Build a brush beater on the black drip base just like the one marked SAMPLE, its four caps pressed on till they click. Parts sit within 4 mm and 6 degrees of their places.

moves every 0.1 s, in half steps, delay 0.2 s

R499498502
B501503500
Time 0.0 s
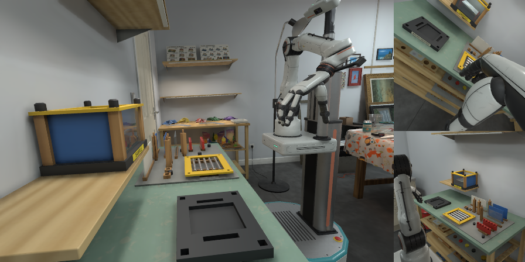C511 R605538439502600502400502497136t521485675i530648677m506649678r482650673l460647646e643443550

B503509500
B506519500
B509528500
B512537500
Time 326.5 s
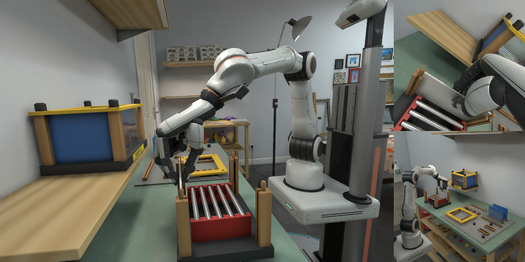C511 R485557363497600500400497494000t520556676i533576677m509576677r486561580l469559572e599484447

R500508502
R500508502
R502506504
R502504502
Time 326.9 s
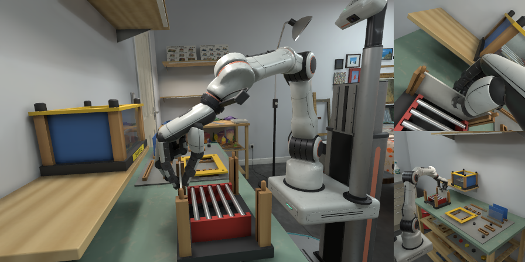C511 R485559363497600500400497494000t520556676i533576677m509576677r486561580l469559572e598484446

R502500502
R502500502
hold
hold
hold
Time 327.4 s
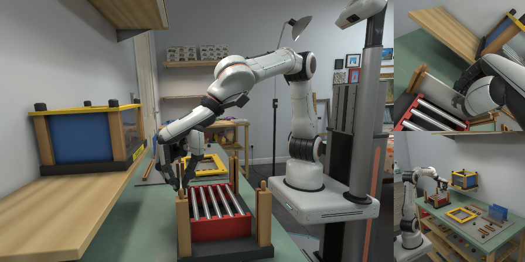C511 R485560363497600500400497494000t520556676i533576677m509576677r486561580l469559572e598484446

R502502502t500508498i500496499m500495498
Rt500500501i500499500m500499500
Rt500499500i500501500m500501500
Rt500499500i499502500m500502500
Rt500499499i500503500m500503500
Rt500498500i500503500m500503500
R500496504t501491500i500509500m500509500r500499502l500498505
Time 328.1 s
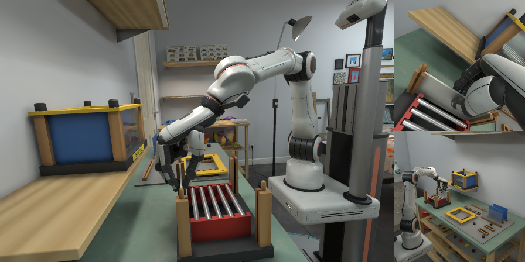C511 R486561363497600500400497494003t520553677i533578678m509578678r486561580l469559572e598484446

Rt501492500i500509500m500509500r500497509l500498504
Rr500499507l501497508
Ri501503500r500499504l501499505
Rr500500503l500500504
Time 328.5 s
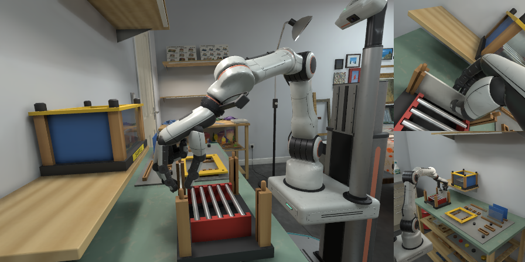C511 R485561364497600500400497494020t521546676i533587678m509587678r486558586l469557576e598484446

Rl500500502
Rr500500503l500500502
Rr500500503l501500502
Rl501500502
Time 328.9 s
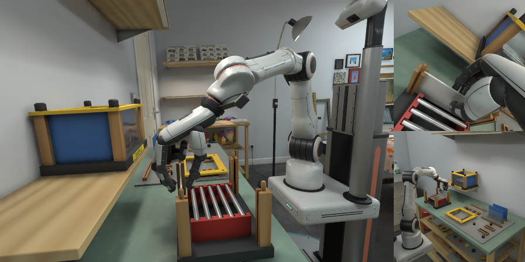C511 R485561364497600500400497494022t521545676i534589678m509588678r486558590l469556582e598484446

Rr500499502
Rr500499502l500499501
R502490502
R502472502
R502452504
R501434510
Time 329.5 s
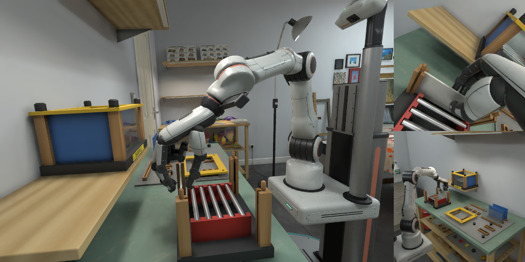C511 R486559364497600500400497494022t521545676i534589678m509588678r486557594l469555584e599484447

R500428530
R498434556
R496452579
R495472591500502498500
